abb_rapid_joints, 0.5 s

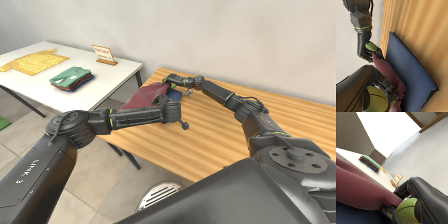R joints 52 46 -54 66 137 -31 -79, 658 -238 67, 47 44 -77, 55 53 64, 1, tips 23 42 123, 20 60 126, 4 56 125, -13 51 122, -28 53 109. L joints 78 -8 -96 88 24 -91 39, 486 -128 75, 49 48 -73, -70 71 0, 0, tips 18 -46 122, 16 -60 126, 4 -53 125, -13 -50 122, -28 -52 109. Torso joints 366. Base. Head -22 50. Camera 95 -32 530, 59 -24 -77, -38 -93 0
T_ROB_R: MoveAbsJ [51.6,46.0,-54.4,66.1,137.2,-30.8,-78.6], vmax, fine, tool0;
T_ROB_R: g_MoveTo 0.9;
T_ROB_R: Set_thumb [23.4,42.0,123.3];
T_ROB_R: Set_index [20.1,60.2,126.2];
T_ROB_R: Set_middle [4.5,55.5,125.5];
T_ROB_R: Set_ring [-13.0,50.8,121.8];
T_ROB_R: Set_little [-27.6,52.8,109.1];
T_ROB_L: MoveAbsJ [77.9,-8.3,-96.1,88.5,23.7,-91.2,39.1], vmax, fine, tool0;
T_ROB_L: g_MoveTo 0.0;
T_ROB_L: Set_thumb [17.7,-46.0,122.2];
T_ROB_L: Set_index [16.1,-59.5,125.7];
T_ROB_L: Set_middle [4.0,-53.5,124.7];
T_ROB_L: Set_ring [-12.6,-50.2,122.1];
T_ROB_L: Set_little [-27.6,-51.7,109.3];
Set_torso [365.7];
Set_base [0.0,0.0,0.0];
Set_head [-22.1,50.0];

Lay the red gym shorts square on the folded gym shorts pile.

T_ROB_R: MoveAbsJ [49.1,49.7,-53.8,69.4,138.5,-31.0,-79.2], vmax, fine, tool0;
T_ROB_R: g_MoveTo 0.0;
T_ROB_R: Set_thumb [19.6,70.9,108.0];
T_ROB_R: Set_index [19.8,39.1,117.8];
T_ROB_R: Set_middle [5.0,46.7,120.7];
T_ROB_R: Set_ring [-12.5,51.0,121.7];
T_ROB_L: MoveAbsJ [72.6,-11.6,-93.7,86.9,19.2,-94.1,37.3], vmax, fine, tool0;
T_ROB_L: Set_thumb [19.1,-70.9,108.6];
T_ROB_L: Set_index [19.7,-38.3,117.2];
T_ROB_L: Set_middle [4.3,-47.4,120.8];
T_ROB_L: Set_ring [-12.6,-50.1,122.1];
T_ROB_L: Set_little [-27.6,-51.6,109.3];
Set_torso [364.2];
Set_base [0.0,0.1,0.0];
